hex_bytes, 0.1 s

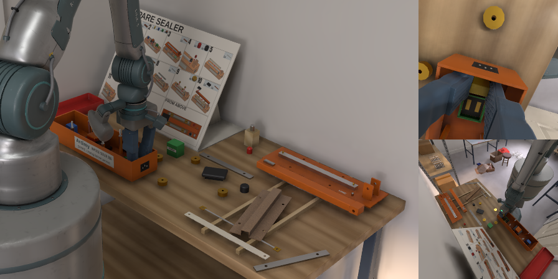R -151 860 1479, 0 100 1, -67 0 -75, 20. Base. Camera 895, 2 47 88, 100 -4 0

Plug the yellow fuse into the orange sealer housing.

801800826800800800DF9800800800
